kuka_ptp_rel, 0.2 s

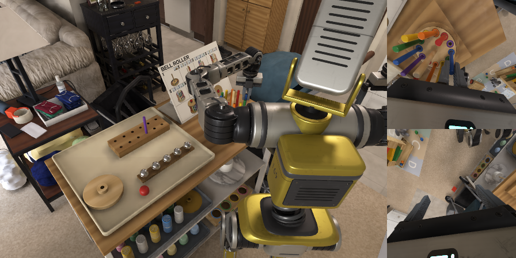R joints 44 85 -18 126 -77 113 -139, 298 -358 294, 0 0 -100, 0 100 0, 110. L joints 80 16 -79 73 -102 95 48, 519 65 161, 0 0 -100, -12 -99 0, 11. Torso joints 393. Base. Camera -483 281 858, 74 2 -67, 3 -100 0

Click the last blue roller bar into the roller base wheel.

L: PTP_REL {A1 -0.41, A2 0.00, A3 -0.21, A4 -0.13, A5 -0.28, A6 -0.46, A7 -0.11}
L: GRIP(0.0)
